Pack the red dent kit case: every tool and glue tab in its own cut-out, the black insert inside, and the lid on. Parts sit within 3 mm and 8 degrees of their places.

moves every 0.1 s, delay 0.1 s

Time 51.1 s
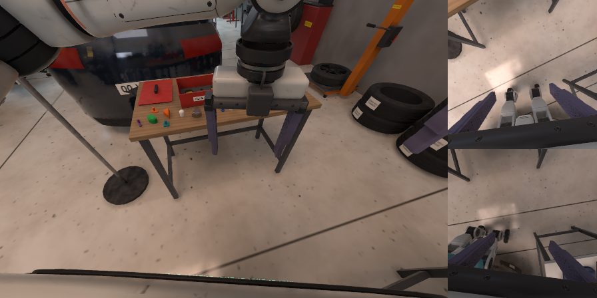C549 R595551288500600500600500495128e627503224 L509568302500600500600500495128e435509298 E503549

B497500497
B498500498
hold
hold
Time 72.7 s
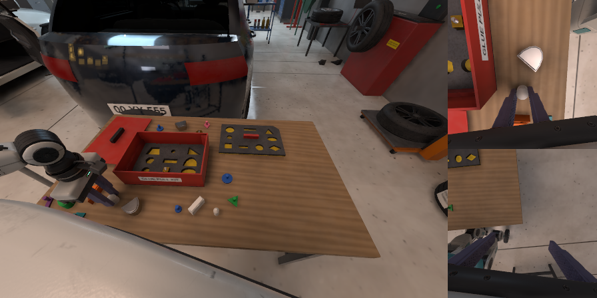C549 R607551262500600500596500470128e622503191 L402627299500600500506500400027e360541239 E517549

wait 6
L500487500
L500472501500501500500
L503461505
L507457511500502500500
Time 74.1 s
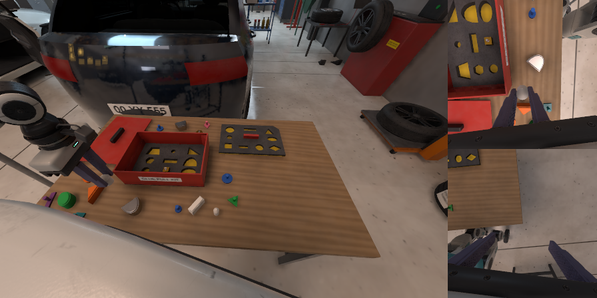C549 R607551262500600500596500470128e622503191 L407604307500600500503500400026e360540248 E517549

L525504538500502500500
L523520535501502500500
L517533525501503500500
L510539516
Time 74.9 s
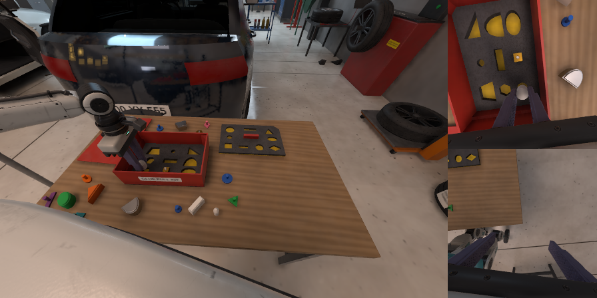C549 R607551262500600500596500470128e622503191 L421619327500600500497500400026e369537276 E517549

L500503500
hold
hold
hold
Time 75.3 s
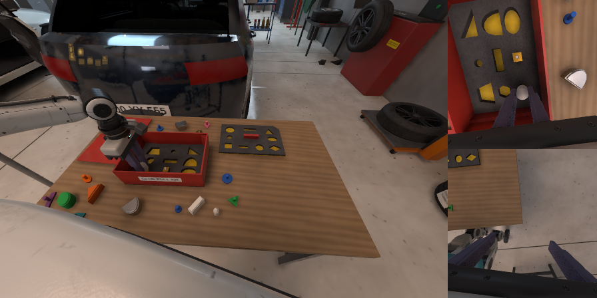C549 R607551262500600500596500470128e622503191 L421621327499600500496500400026e369537276 E517549

hold
L499502500
L499504500500500499500
L500505500
L500505500
L500506500
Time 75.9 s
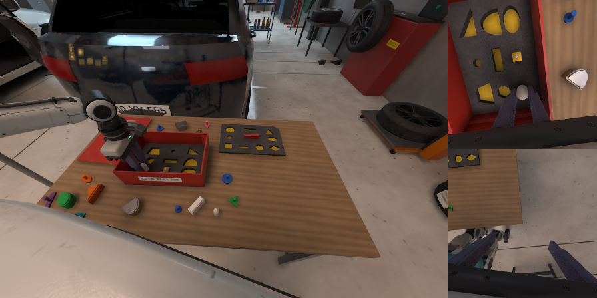C549 R607551262500600500596500470128e622503191 L421622327500600500496500400026e369537275 E517549

L500505500
L500503500
hold
hold
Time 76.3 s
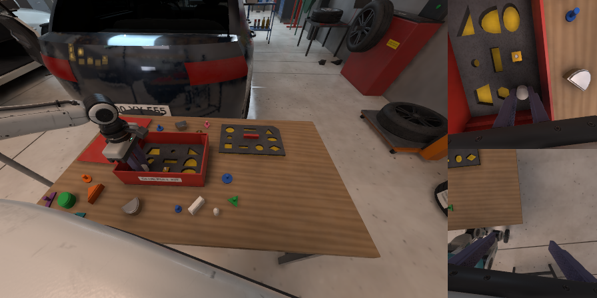C549 R607551262500600500596500470128e622503191 L421624327500600500496500400026e369538276 E517549

hold
L500503500
L500507500500500500515
L500506500500500500506
hold
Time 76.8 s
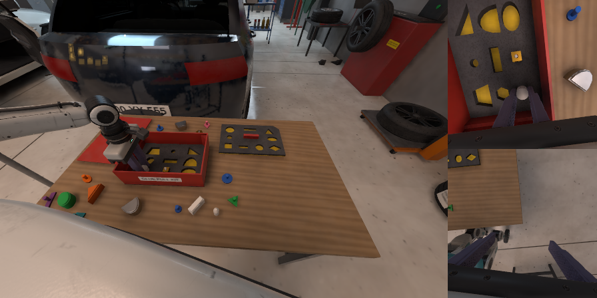C549 R607551262500600500596500470128e622503191 L421626327500600500496500400026e369538276 E517549

hold
hold
hold
hold
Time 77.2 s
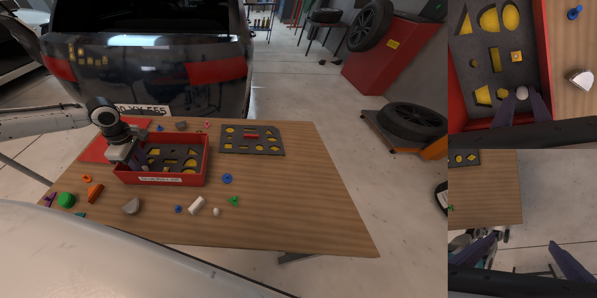C549 R607551262500600500596500470128e622503191 L421626327500600500496500400032e369538276 E517549

hold
L500487500
L500472500500499500500
L499460499500497500500
L496456496500494500500
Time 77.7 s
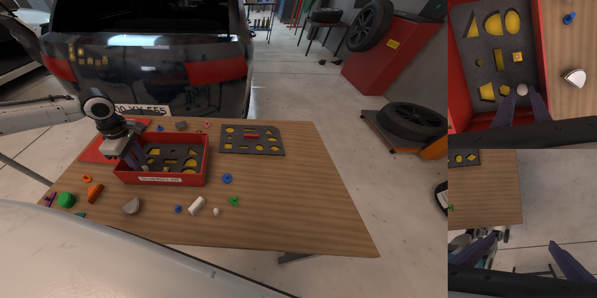C549 R607551262500600500596500470128e622503191 L420615327500600500498500400032e368537274 E517549

L488461488500489500500
L478471478499485500514
Re500500501 L471485470499484500500e487508459
L467497466499485501500
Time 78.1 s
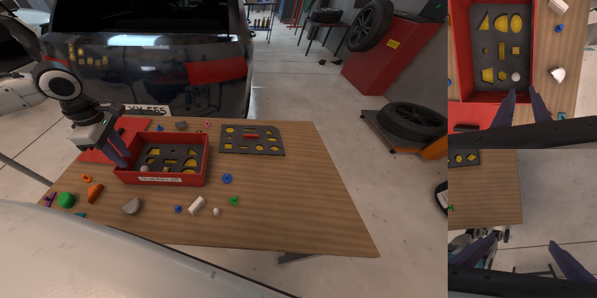C549 R607551262500600500596500470128e622503191 L412602318500600501518501402032e363537261 E517549

L467506465499487500500
L466512465499487500500
L466515466500488500500
L467517467500488501500e503508448
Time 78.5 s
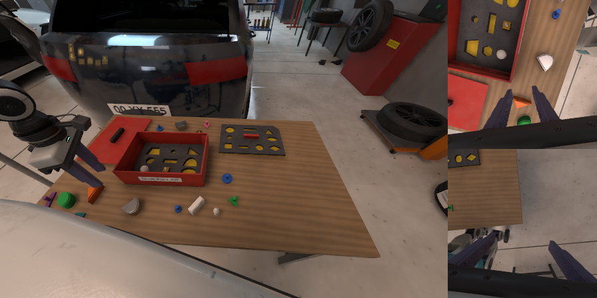C549 R607551262500600500596500470128e622504191 L399606305501600501535500406046e360542243 E517549

L468519468499488501500e506507452
L469521469499487500500e509504455
L472522471499486500500e510503460
L476521475500486501500e511504468
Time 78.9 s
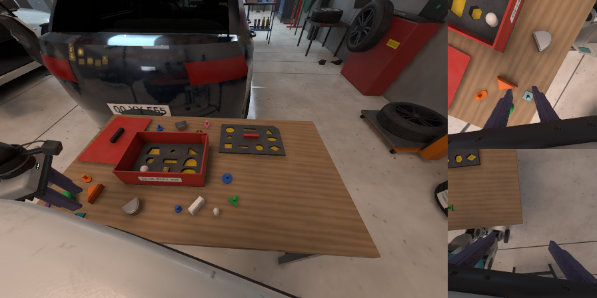C549 R607551262500600500596500470128e622503191 L385614291501600500553500415046e363544221 E517549

L485515485500488501500
L493509493500491500500
L497505497499495500500
L499502499
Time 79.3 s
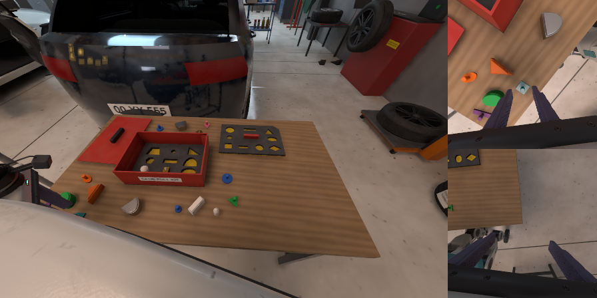C549 R607551262500600500596500470128e622504191 L379620285500600500566500425046e366546211 E517549

hold
hold
L500500500
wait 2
L500509500500499500500
L500517500
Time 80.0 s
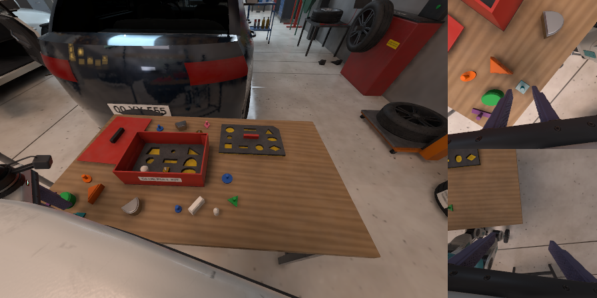C549 R607551262500600500596500470128e622504191 L379621285500600500566500425046e366546211 E517549

L500517500
L500514500e500504501
L500508500
hold
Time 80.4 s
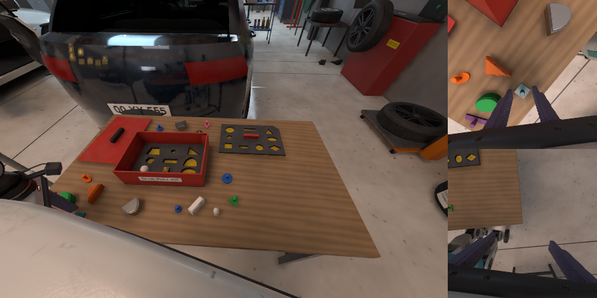C549 R607551262500600500596500470128e622503191 L379628285500600500567499425046e366546212 E517549

L500500500
L500500500500500500460
L500500500500500500460
L500500500500500500460
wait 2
L500500500500500500473
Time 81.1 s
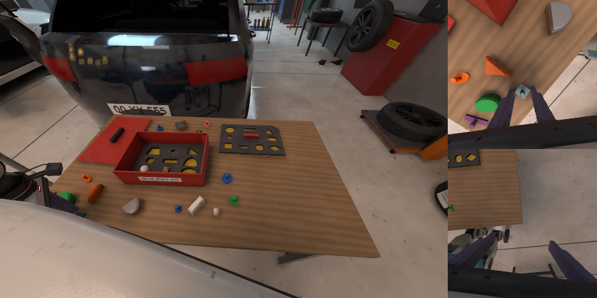C549 R607551262500600500596500470128e622503191 L379628285500600500567500425027e366546212 E517549

hold
hold
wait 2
L501485501
L505471503
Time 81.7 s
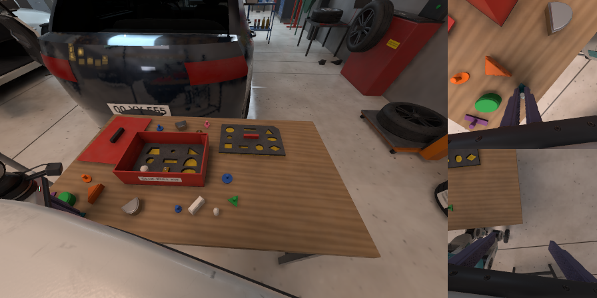C549 R607551262500600500596500470128e622503191 L379628285500600500567500425011e366546212 E517549

L516465509e496499509
L527465517e492502524
L535470522
L540476525
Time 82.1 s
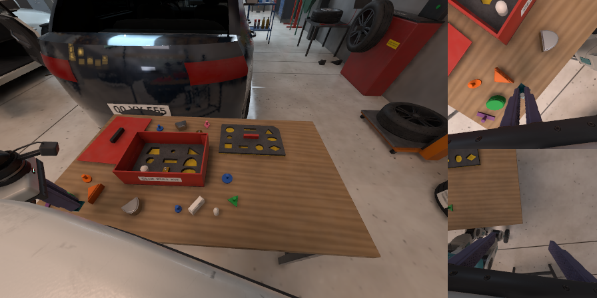C549 R607551262500600500596500470128e622503191 L387612290500600500567500426011e364546217 E517549

L542480526
L543483527
L544486528
L545488528
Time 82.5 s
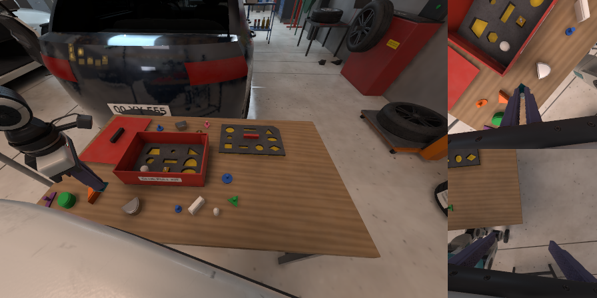C549 R607551262500600500596500470128e622503191 L406604302499600499567500425011e360542240 E517549

L545490528
L545492528
L545493528
L545494528
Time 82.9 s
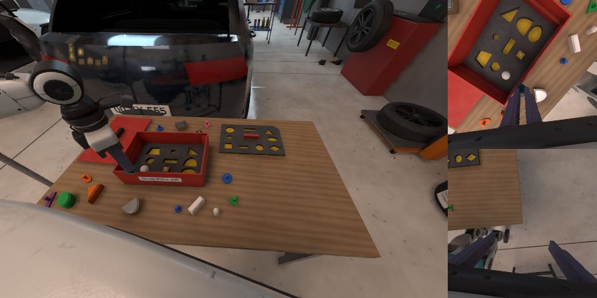C549 R607551262500600500596500470128e622503191 L426600314500600499567500425011e365536267 E517549

L545495528e530485549
L545497528
L545498529
L545500528
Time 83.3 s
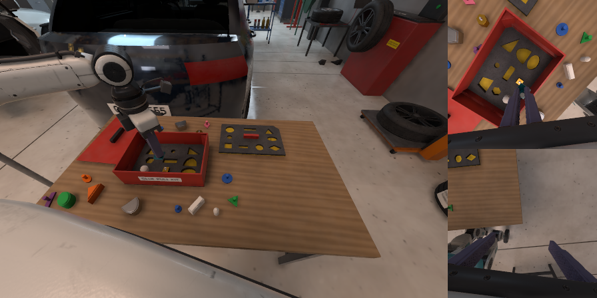C549 R607551262500600500596500470128e622503191 L446598326500600499567500425011e378530289 E517549

L545501528
L545503528
L545505529e544495527
L545507529e546498524
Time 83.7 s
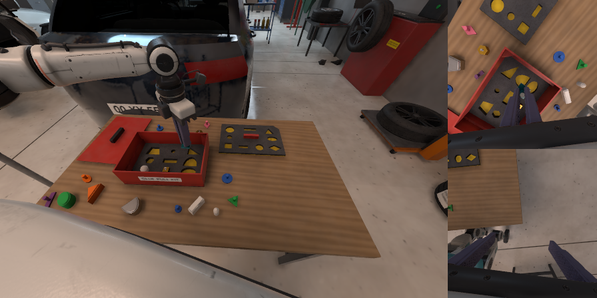C549 R607551262500600500596500470128e622503191 L466599339500600499567499426011e396528305 E517549

L544509529e545504520
L543513527e547506517
L542517527
L540522526
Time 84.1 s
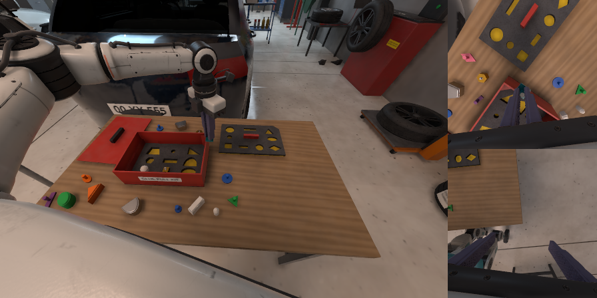C549 R607551262500600500596500470128e622503191 L486603351500600499567499426011e418528315 E517549

L535529524
L529535520
L518532513
L507525507
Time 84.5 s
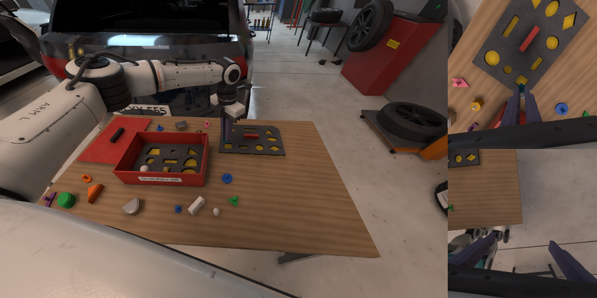C549 R607551262500600500596500470128e622503191 L501617359500600499567499425011e438536318 E517549

L501516504
L500510501501500500500
hold
hold
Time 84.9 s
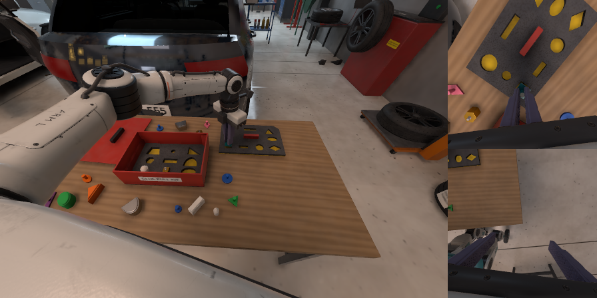C549 R607551262500600500596500470128e622503191 L502623361500600500567500426011e442541317 E517549

hold
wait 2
L500502501
L500505501
L500506500
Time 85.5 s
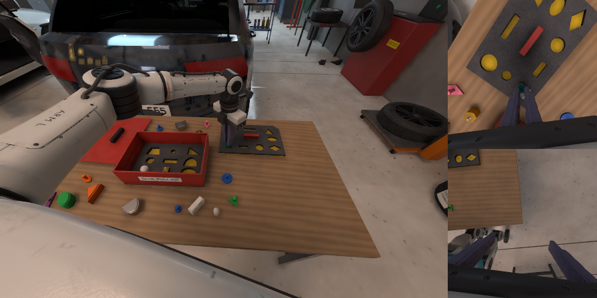C549 R607551262500600500596500470128e622503191 L502623361500600500567500426011e442541317 E517549

L500506500
L500505500
L500505501
hold
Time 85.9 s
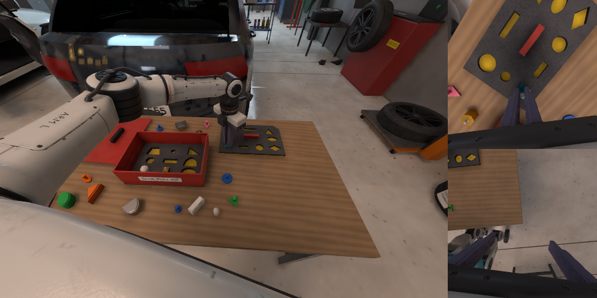C549 R607551262500600500596500470128e622503191 L502626361500600500567500426011e443543317 E517549

L500501500
hold
hold
L500502500
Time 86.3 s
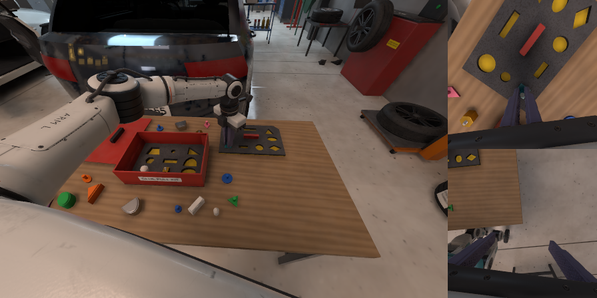C549 R607551262500600500596500470128e622503191 L502626361500600500567500426011e443543317 E517549

L500503500500500500514
L500502500500500500509
hold
hold
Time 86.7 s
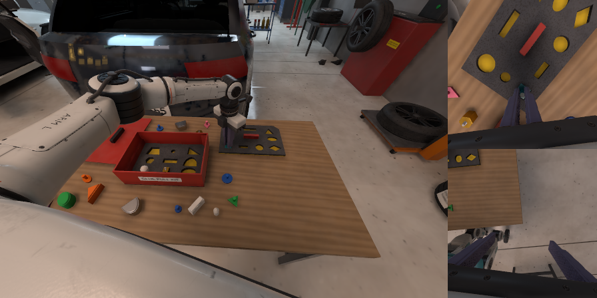C549 R607551262500600500596500470128e622503191 L502627361500600500567500426015e443543317 E517549

hold
hold
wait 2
L498488495500499500500e493488501
L495475489500498500500
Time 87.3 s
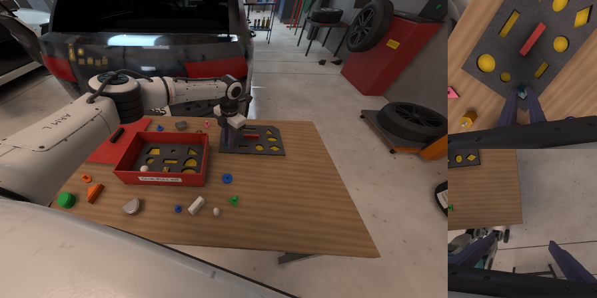C549 R607551262500600500596500470128e622503191 L502627361500600500567500426020e443543317 E517549

L491468478500497500500
L487470467499497500526
L483473461499497500500
L482477457499497500500
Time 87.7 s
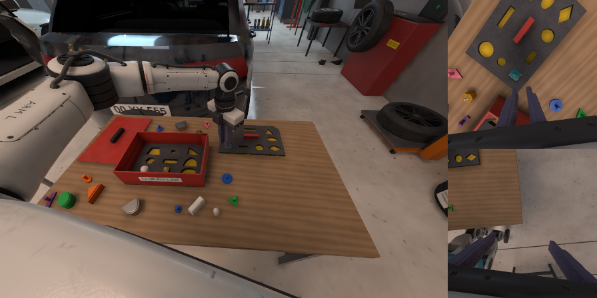C549 R607551262500600500596500470128e622504191 L497614350500600501570500429020e432535317 E517549

L482481455499497500500e468484493
L482483455499497500500
L481486453
L481490453499498501500
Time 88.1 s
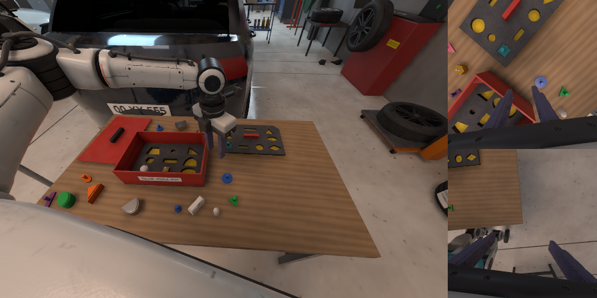C549 R607551262500600500596500470128e622503191 L489605330501600501573500432046e417528315 E517549

L481494452499497501500
L481498452e481496492
L480504452498498500500e482497491
L481511454498497500500e486504493
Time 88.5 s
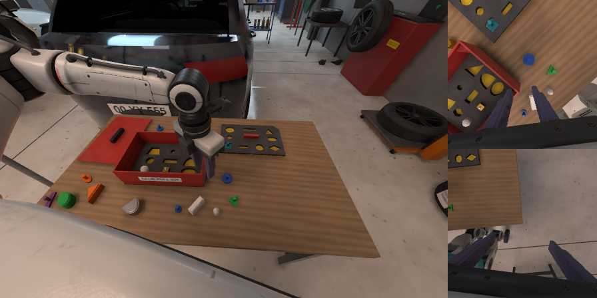C549 R607551262500600500596500470128e622504191 L481604309500600501575501434046e407527311 E517549

L484522461499496501500
L488531470499496501500
L494530483
L498522494
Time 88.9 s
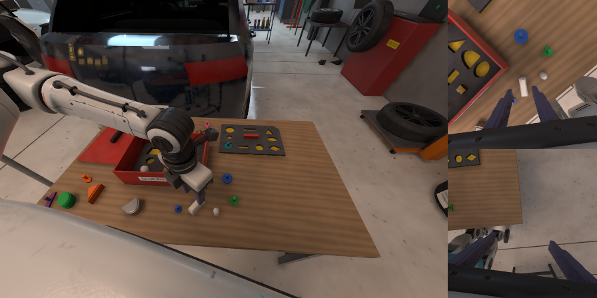C549 R607551262500600500596500470128e622504191 L474614294500600501579501438046e402531309 E517549

L500514499
L500508500
hold
hold
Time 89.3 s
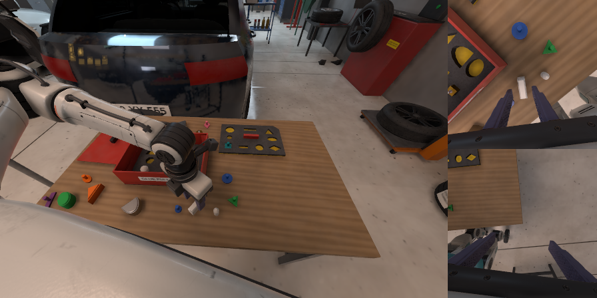C549 R607551262500600500596500470128e622504191 L474619293500600500579500438046e403535310 E517549

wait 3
L500509500500499499500
L500518500
L500520500
L500516501
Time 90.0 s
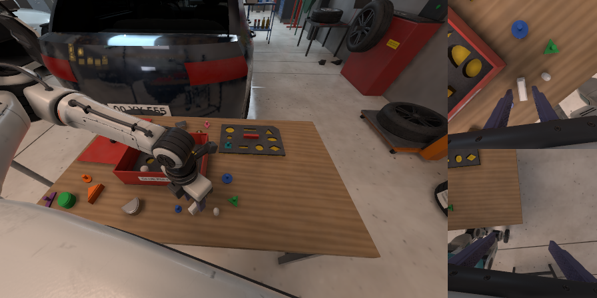C549 R607551262500600500596500470128e622504191 L474623293500600500579500439046e403537309 E517549

L500509500
hold
hold
L500500500500500500460
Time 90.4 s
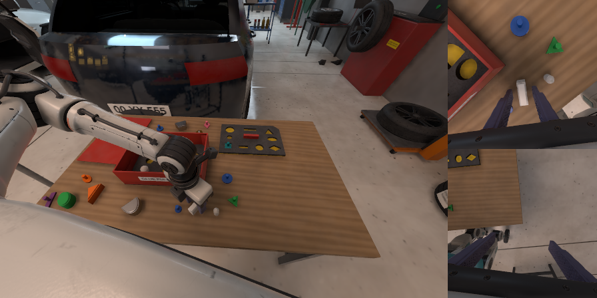C549 R607551262500600500596500470128e622504191 L474628294500600500579500439046e403540310 E517549

L500500500500500500460
L500500500500500500460
hold
L500500500500500500467
hold
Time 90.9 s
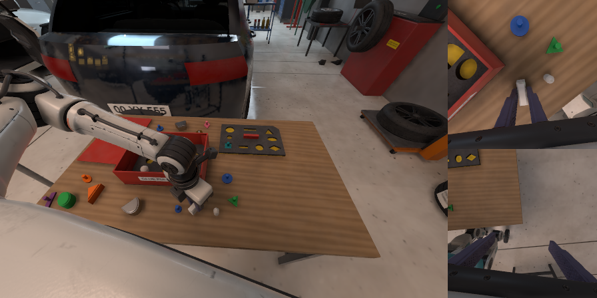C549 R607551262500600500596500470128e622504191 L474628294500600500579500439019e403540310 E517549

hold
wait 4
L500484501500504500500e498488500
L498468503500507500500e495478497
L494458509500511500500
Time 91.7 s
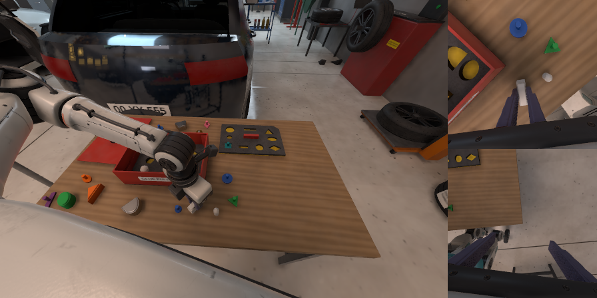C549 R607551262500600500596500470128e622504191 L474623294501600500576500436019e403538309 E517549

L489455515500514501500
L483458523500516501500
L478464531500517500500
L473475537500518500500
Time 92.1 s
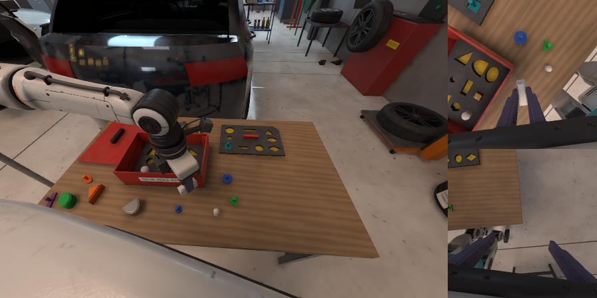C549 R607552262500600500596500470128e622504191 L468605302501600500561500420019e395529304 E517549

L470485541500518501500
L469495543500518501500
L469504543501518501500
L471515541501519501500
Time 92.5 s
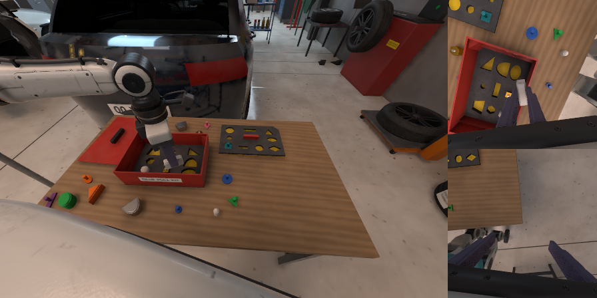C549 R607552262500600500596500470128e622504191 L455600320501600499537499407019e385529296 E517549

L473524539501519501500
L477533533501518500500
L482537525501518500500
L489534515501515500500e502507502
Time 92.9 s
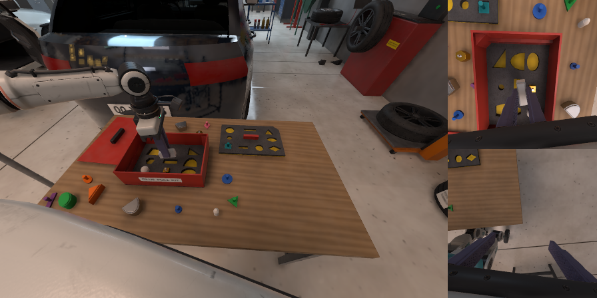C549 R607552262500600500596500470128e622504191 L444611335501600499510499401019e382533294 E517549

L496526507502510500500e504503503
L499516503502506500500e502503502
L500508501
L500503500500501500500
